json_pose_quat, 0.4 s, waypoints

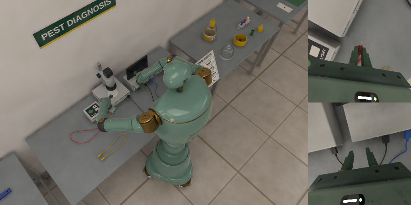R 519 -72 89, 26 0 -97, 0 -100 0, 36. L 489 238 86, 6 -20 -98, -95 -31 0, 11. Base. Camera -466 666 1854, 38 -36 -85, -68 -73 0
{"right": {"position": [0.519, -0.072, 0.089], "rotation": [0.001, 0.992, 0.000, 0.130], "gripper": 0.036}, "left": {"position": [0.489, 0.238, 0.086], "rotation": [0.061, 0.805, -0.584, 0.084], "gripper": 0.011}, "base": [0.000, 0.000, 0.000]}

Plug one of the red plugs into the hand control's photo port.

{"right": {"position": [0.519, -0.072, 0.090], "rotation": [0.002, 0.992, 0.000, 0.128]}, "left": {"position": [0.494, 0.287, 0.086], "rotation": [0.036, 0.934, -0.343, 0.098], "gripper": 0.000}}
